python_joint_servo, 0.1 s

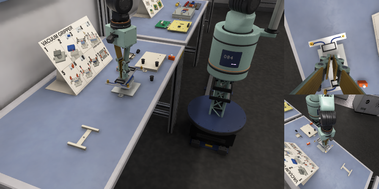R joints 34 47 86 0 47 167, 765 -490 106, 0 0 -100, -36 -93 -1, 7. Torso joints 155. Base. Camera 1628 -59 682, -75 -29 -59, -36 93 0
arm.servo_j([0.590, 0.825, 1.493, 0.008, 0.822, 2.916])
arm.gripper.move(0.007)
torso.move(0.155)
base.move(0.000, 0.000, 0.000)

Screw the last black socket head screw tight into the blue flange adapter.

arm.servo_j([0.590, 0.825, 1.494, 0.006, 0.820, 2.915])
arm.gripper.move(0.022)
